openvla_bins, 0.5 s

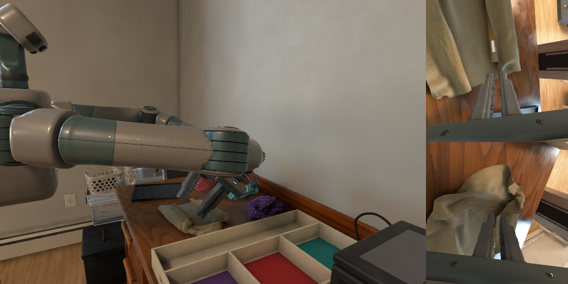R -40 238 830, -68 74 -3, -62 -60 -50, 11. L -121 213 957, -49 80 -35, -62 -60 -51, 11. Base. Camera 423, 2 -98 -18

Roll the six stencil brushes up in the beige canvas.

151 108 133 162 139 69 22 144 105 138 167 139 71 21 128 128 128
